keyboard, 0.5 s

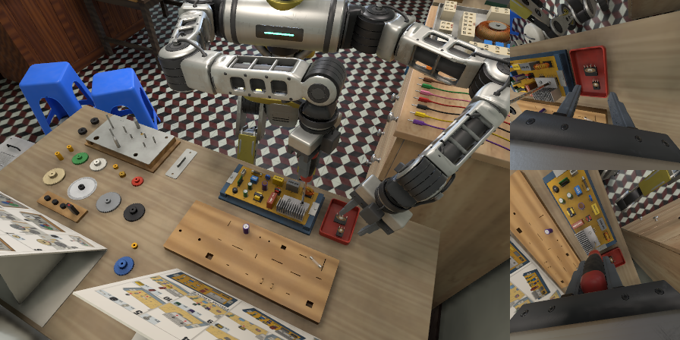R 103 499 420, 0 100 0, 64 0 77, 29. L 214 623 357, -31 94 15, 64 32 -69, 50. Base. Camera 673, -2 77 64, 100 2 0

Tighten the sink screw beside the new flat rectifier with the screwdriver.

R> f3 e4 x29
